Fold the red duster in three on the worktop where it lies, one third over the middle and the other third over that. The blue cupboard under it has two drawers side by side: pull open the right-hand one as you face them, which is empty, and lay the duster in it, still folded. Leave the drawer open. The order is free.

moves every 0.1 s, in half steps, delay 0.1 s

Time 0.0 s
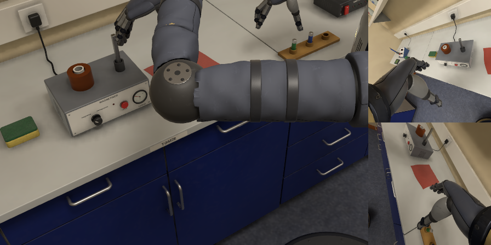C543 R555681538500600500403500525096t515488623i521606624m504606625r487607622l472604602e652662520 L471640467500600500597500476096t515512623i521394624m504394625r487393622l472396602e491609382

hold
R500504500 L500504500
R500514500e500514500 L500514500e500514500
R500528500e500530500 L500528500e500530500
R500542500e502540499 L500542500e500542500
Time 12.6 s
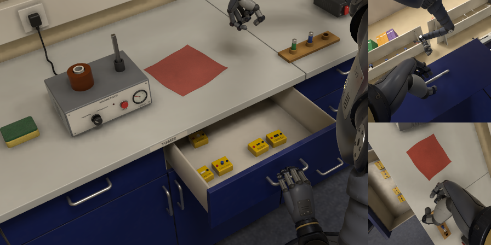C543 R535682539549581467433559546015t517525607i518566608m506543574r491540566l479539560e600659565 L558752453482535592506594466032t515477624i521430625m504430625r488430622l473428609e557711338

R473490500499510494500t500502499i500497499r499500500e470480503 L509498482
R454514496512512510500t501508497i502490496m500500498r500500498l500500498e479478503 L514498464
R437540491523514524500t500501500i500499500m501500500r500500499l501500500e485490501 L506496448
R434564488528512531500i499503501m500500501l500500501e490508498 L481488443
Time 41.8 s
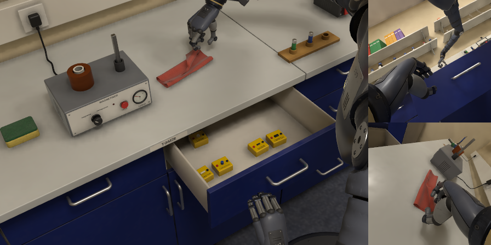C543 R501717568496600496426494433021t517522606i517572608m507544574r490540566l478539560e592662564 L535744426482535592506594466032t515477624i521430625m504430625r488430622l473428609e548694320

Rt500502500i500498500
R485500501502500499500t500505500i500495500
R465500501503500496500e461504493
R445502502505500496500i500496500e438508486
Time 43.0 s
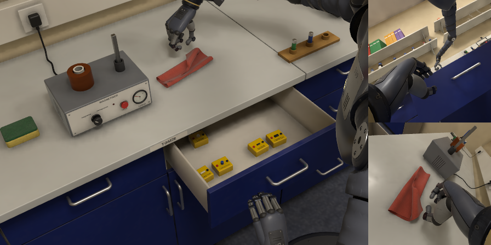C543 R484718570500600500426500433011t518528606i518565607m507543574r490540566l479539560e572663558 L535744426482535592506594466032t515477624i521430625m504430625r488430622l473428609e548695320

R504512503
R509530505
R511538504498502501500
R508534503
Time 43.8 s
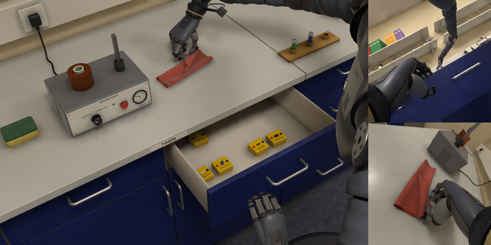C543 R486729570500600500425500434012t518528606i518566607m507543575r490540566l479539560e572668557 L535744426482535592507594466032t515477624i521430625m504430625r488430622l473428609e548695320

R500500500
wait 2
R500502500
R500504500
R500506500
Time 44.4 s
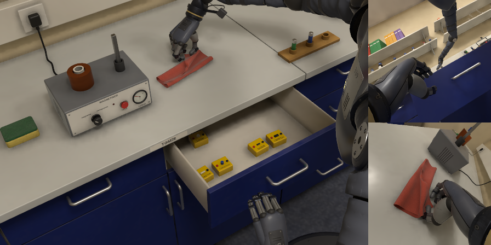C543 R486729570500600500425500434012t518528606i518566607m507543575r490540566l479539560e572668557 L535744426482535592506594466032t515477624i521430625m504430625r488430622l473428609e548695320

R500506500
R500506500t500500501i500500501
R500508500
Rt499500502
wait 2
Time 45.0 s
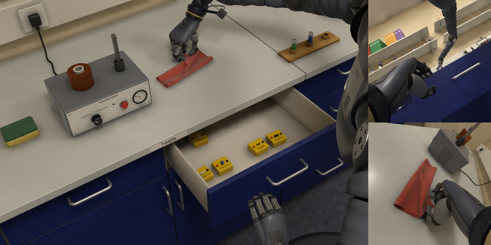C543 R486729570499600500425499434011t517529606i518565608m507543575r490540566l479539560e571668556 L535744426482534592506594466032t515477624i521430625m504430625r488430622l473428609e548695320

Rt500504501i500495501
Ri500495500
R501508502t500504500
Ri500495500
hold
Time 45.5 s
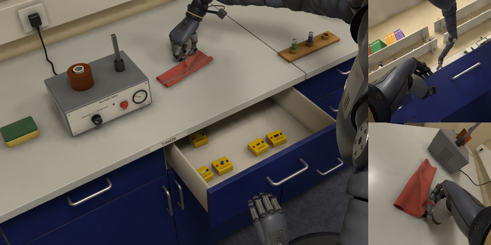C543 R486729570499600500425499434005t517533606i518561607m507543575r490540566l479539560e571668556 L535744426482534592506594466032t515477624i521430625m504430625r488430622l473428609e548695320

R502506499t500501501i500496501
Rt500502501i500495501
R503508501t500503500
Rt501503500i501495500
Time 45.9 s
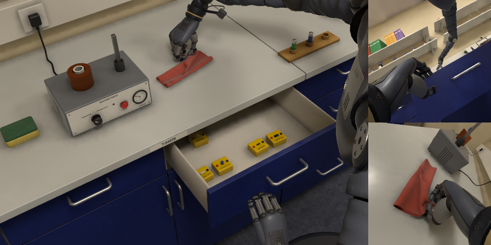C543 R485729570499600500425499434000t517535606i519556608m507543575r490540566l479539560e571668556 L535744426482534592506594466032t515477624i521430625m504430625r488430622l473428609e548695320

Rt501503500i501495499
Rt500503500i501495499
hold
Rt500498500i501496499
Rt500501499i500498499m499500499r500500499
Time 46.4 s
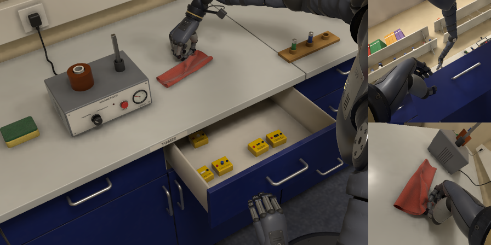C543 R485729570499600500425499434000t518536606i520551608m506543575r490540566l479539560e571668556 L535744426482534592506594466032t515477624i521430625m504430625r488430622l473428609e548695320

Rt500504499i500496498m500500498r500500498l500500498
Rt500507498i500495497m500500497r500500497
Rm500500497r500500497l501500497
Ri501494497m500500497r500500497
Rm500500497r500500497l501501498
Rm500500497r500500497l501501498
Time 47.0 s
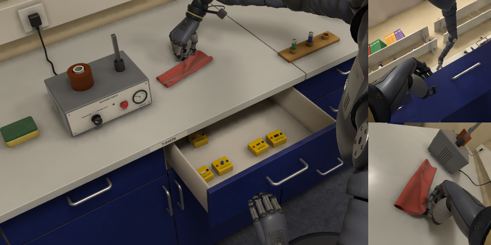C543 R486729570499600500425499434000t517537606i519551608m507543570r490540562l479540556e572668556 L535744426482534592506594466032t515477624i521430625m504430625r488430622l473428609e548695320

Rm500500497r500500497l500500498
R501498502m500500497l500500498
R508490503502504499500m500500497r500501497l500500498
R514482502502510499500t501506497m500500497l500501498
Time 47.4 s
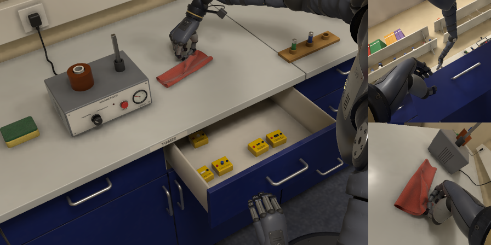C543 R486728570500600500425500434000t517537606i519551608m507544567r490540559l479540554e572668556 L535744426482535592506594466032t515477624i521430625m504430625r488430622l473428609e548695320

R521478498502522499500t501507497m500500497r500501498l500501498
R522478496500530500500m500501498r500501498
R521484497497534504500m500501498l500501499
R519490497496536506500m500501499r499501499
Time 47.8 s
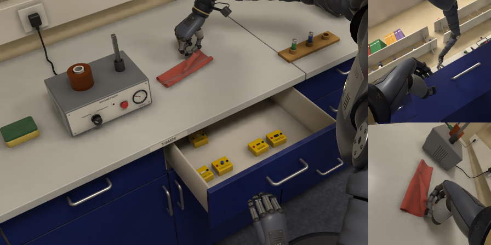C543 R491724570499600500413500451000t518538606i519551608m507544563r490542556l478541551e585665562 L535744426482534592506594466032t515477624i521430625m504430625r488430622l473428609e548695320

R521494497497536508500r499502499
R521494497496534511500
R520496495496534511500
R520500495497534508500
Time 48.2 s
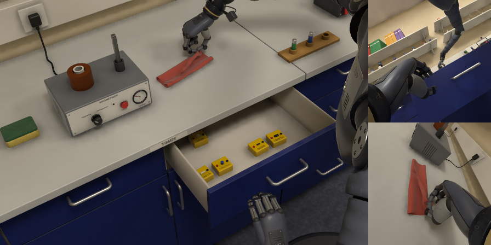C543 R495723569492600499403493475000t518538606i519551608m507545563r490543556l478542551e597661565 L535744426482535592506594466032t515477624i521430625m504430625r488430622l473428609e548695320

R520502495497534508500
R522504496499536507500
R522506496498536505500
R521508492498534505500
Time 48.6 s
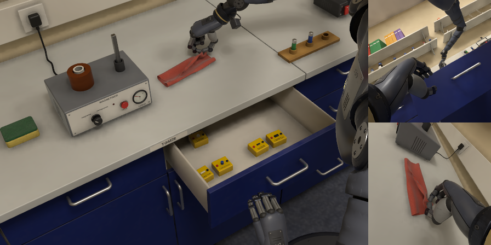C543 R499723568487599501401487501000t518538606i519551608m507545563r490543556l478542551e605656566 L535744426482535592506594466032t515477624i521430625m504430625r488430622l473428609e548695320

R521512492500534504500
R517512494501530502500
R510506497500518500500
hold
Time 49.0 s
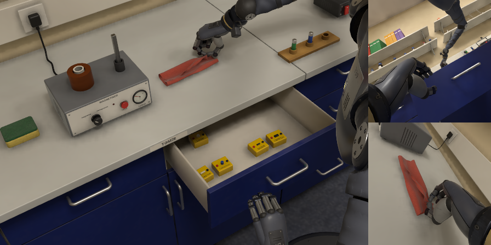C543 R502725567486599504403485521000t518538606i519551608m507545563r490543556l478542551e608655566 L535744426482535592506594466032t515477624i521430625m504430625r488430622l473428609e548695320

hold
hold
R502500499500514500500
R505498497500528500500
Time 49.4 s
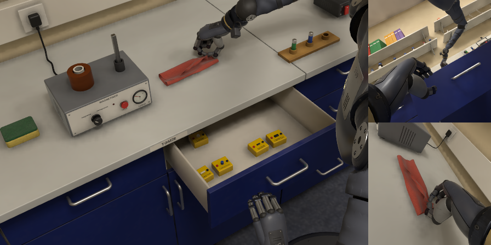C543 R503726567486599504404486525000t518538606i519551608m507545563r490543556l478542551e608655566 L535744427482535592506594466032t515477624i521430625m504430625r488430622l473428609e548695320

R505498496500534500500
R505498496501536502500
R505498496501536502500e490512498
R506498495500536500500
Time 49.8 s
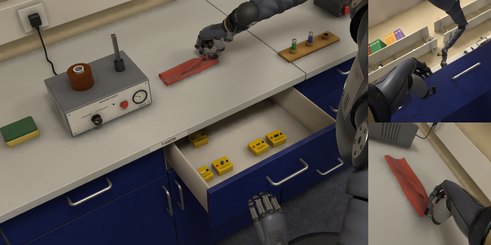C543 R504725566487599508414485549000t518538606i519551608m507545563r490543556l478542551e607658565 L535744426482535592506594466032t515477624i521430625m504430625r488430622l473428609e548695320

R508498494500534500500
R510500493500534500500
R511502490500534500500
R511502490500532500500
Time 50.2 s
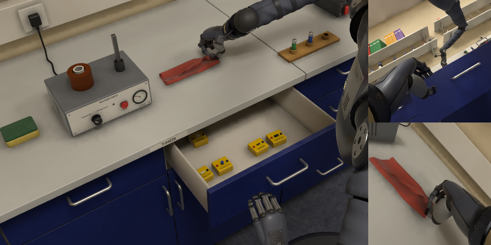C543 R506725565489599511430485569000t518538606i519551608m507545563r490543556l478542551e605662564 L535744426482535592506594466032t515477624i521430625m504430625r488430622l473428609e548695320

R506502495500520500500
R502500499
hold
hold
hold
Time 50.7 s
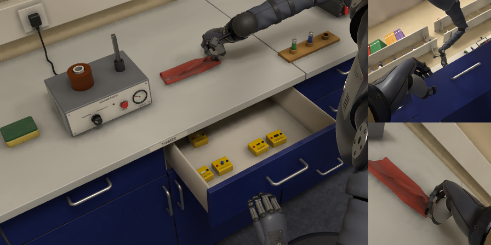C543 R507725564490599512436485575000t518538606i519551608m507545563r490543556l478542551e603664564 L535744426482535592506594466032t515477624i521430625m504430625r488430622l473428609e548695320

Rt501503498i501498497m500500502r500499502l501499501
Rt500497499i499505499m500500504r500499504l501499503
Rt500493501i499511500m500498508r501496507l501497506
Ri498511500m500499508r500498508l501498507
Rt500495501m499499506
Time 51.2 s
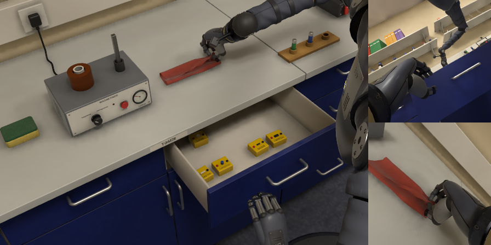C543 R507725564490599512436485575005t518533607i518561608m507543570r490540563l479539557e603664564 L535744426482535592506594466032t515477624i521430625m504430625r488430622l473428609e548695320

Ri500502500m499500504l500500502
Rl500500501
Rr500500501
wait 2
R510500488498502496500t499492500i499508500
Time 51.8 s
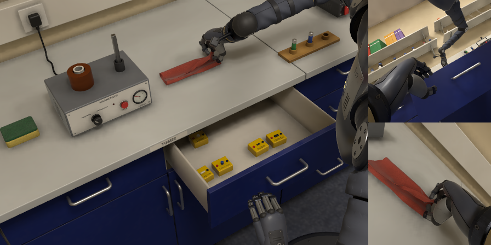C543 R507725564490599512436485575008t518531607i518563608m506543574r490540566l479539560e603664564 L535744426482535592506594466032t515477624i521430625m504430625r488430622l473428609e548695320

R519498480496502495500
R519490480496496495500t499493500i499507500
R515482486496488495500
R513474494496480497500
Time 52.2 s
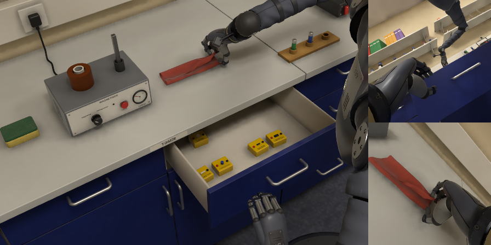C543 R510723560493599508433489573020t517523607i517571608m506543574r490540566l479539560e606661565 L535744426482535592506594466032t515477624i521430625m504430625r488430622l473428609e548695320

R507470501496472497500
R503474505496468497500
R499480507496468497500
R499486507499474498500
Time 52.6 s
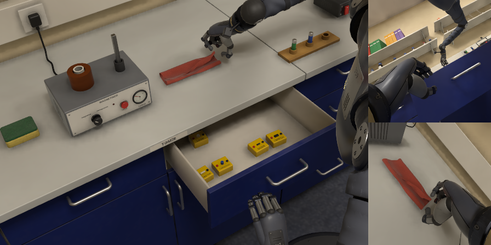C543 R511718561494600505418492557020t517522607i517571608m506543574r490540566l479539560e611652566 L535744426482534592506594466032t515477624i521430625m504430625r488430622l473428609e548695320

R498488505500482500500
R499494503498490501500
hold
R500500500500500500500
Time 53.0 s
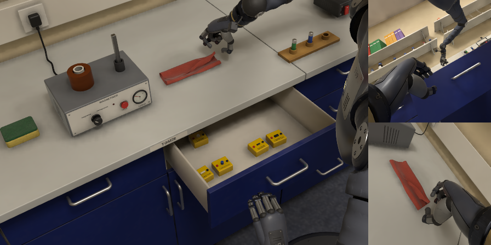C543 R511716562493600504414492550020t517522607i517571608m506543574r490540566l479539560e612650566 L535744426482535592506594466032t515477624i521430625m504430625r488430622l473428609e548695320

hold
R500500500
R500500500500498500500
R499500503500486500500
R496500506499472498500
R495500509499458498500
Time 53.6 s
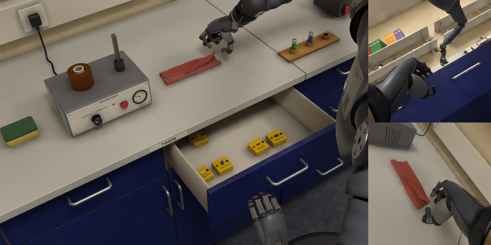C543 R511717562493600503410492543020t517522607i517571608m506543574r490540566l479539560e613648566 L535744426482535592506594466032t515477624i521430625m504430625r488430622l473428609e548695320

R492500511500450500500
R492498511500448500500
R492498511500448500500
R490500512500446500500
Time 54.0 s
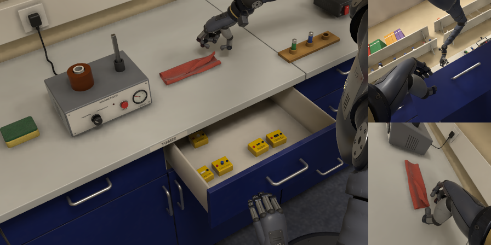C543 R509716564494600501401494509020t517522607i517571608m506543574r490540566l479539560e613647566 L535744426482535592506594466032t515477624i521430625m504430625r488430622l473428609e548695320

R490500512500446500500
R492500511500446500500
R491500509500446500500
R492498506500454500500
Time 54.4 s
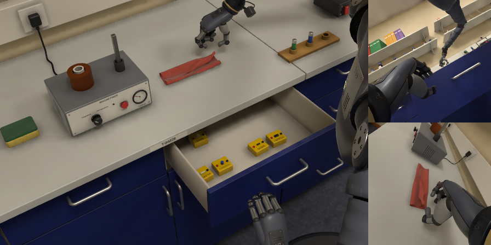C543 R507717567494600498405494470020t517522607i517571608m506543574r490540566l479539560e608653566 L535744427482535592506594466032t515477624i521430625m504430625r488430622l473428609e548695320

R494498505500466500500
R497498504500480500500
R500498500500492500500
hold
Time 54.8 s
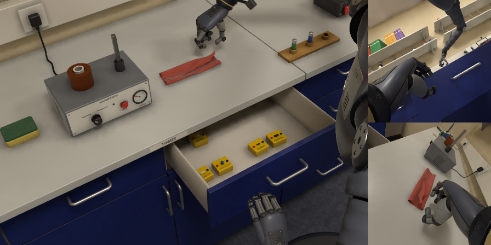C543 R506716568494600497414494450020t517522607i517571608m506543574r490540566l479539560e604657566 L535744427482535592507594466032t515477624i521430625m504430625r488430622l473428609e548695320

hold
R485512496503500496500
R470524493505500493500
R465530488505500491500
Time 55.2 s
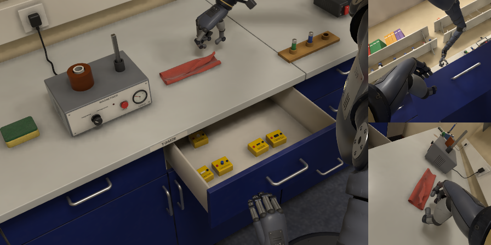C543 R505717567495600497414495450020t517522607i517571608m506543574r490540566l479539560e602658565 L535744426482535592506594466032t515477624i521430625m504430625r488430622l473428609e548695320

R472530489505500493500
R485528492
R498524492e495504498
R509516487500500500500e505496502
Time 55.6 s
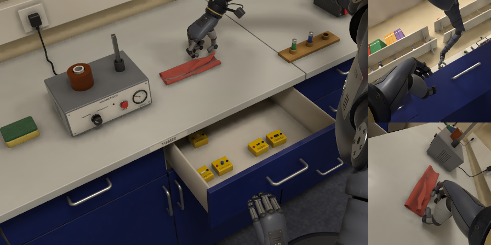C543 R500724565500600500414501450020t517522607i517571608m506543574r490540566l479539560e595664564 L535744426482535592507594466032t515477624i521430625m504430625r488430622l473428609e548694320

R512506483e511492504
R511502481
R510500480
R511502481
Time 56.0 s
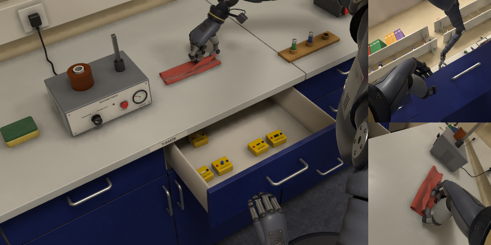C543 R502726561500600500414501450020t517522607i517571608m506543574r490540566l479539560e598662564 L535744426482535592507594466032t515477624i521430625m504430625r488430622l473428609e548695320

R512504483
R510506484
R509508487
R505506493
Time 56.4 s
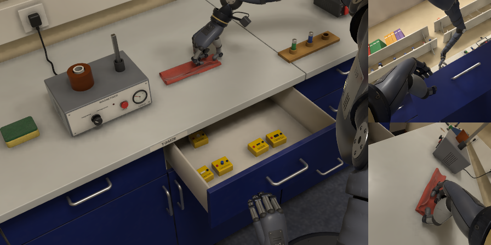C543 R504727558500600500414500450020t517522607i517571608m506543574r490540566l479539560e600661565 L535744427482535592506594466032t515477624i521430625m504430625r488430622l473428609e548695320

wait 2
R499500498
R499502498
R500504500
R500504500
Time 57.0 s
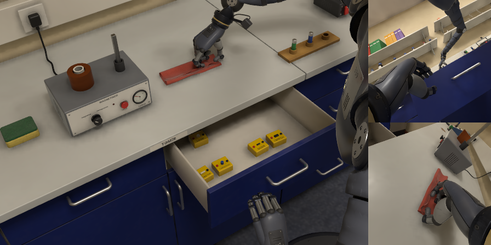C543 R504728557500600500414501450020t517522607i517571608m506543574r490540566l479539560e600661565 L535744426482535592506594466032t515477624i521430625m504430625r488430622l473428609e548694320

R500504500
R502504499
R502504499
hold
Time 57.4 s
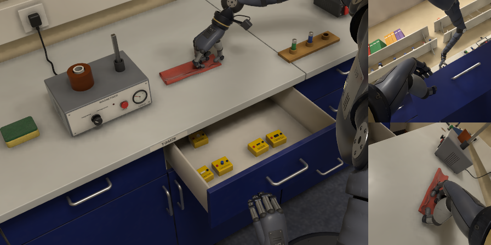C543 R504728557500600500414500450020t517522606i517571608m506543574r490540566l479539560e600662564 L535744426482535592506594466032t515477624i521430625m504430625r488430622l473428609e548694320

hold
R501482502
R504464507
R508458521497502504500
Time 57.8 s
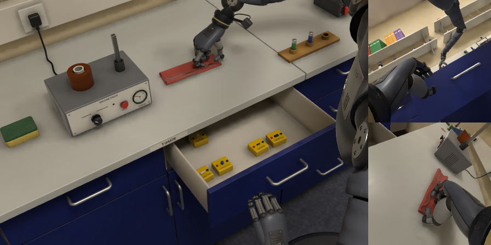C543 R505725558500600500414501450020t517522606i517571608m506543574r490540566l479539560e601660565 L535744427482535592507594466032t515477624i521430625m504430625r488430622l473428609e548695320

R514462529495504507500
R516470532495506507500
R512478530496506506500
R507488519
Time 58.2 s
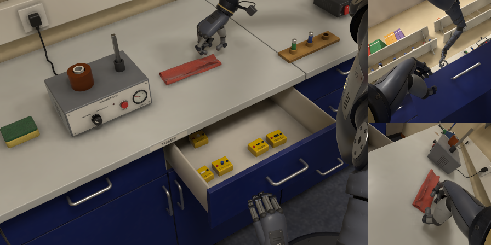C543 R507718564495600497412495453020t517522606i517571608m506543574r490540566l479539560e605656566 L535744427482535592506594466032t515477624i521430625m504430625r488430622l473428609e548695320

hold
hold
hold
R505516497
R511532495
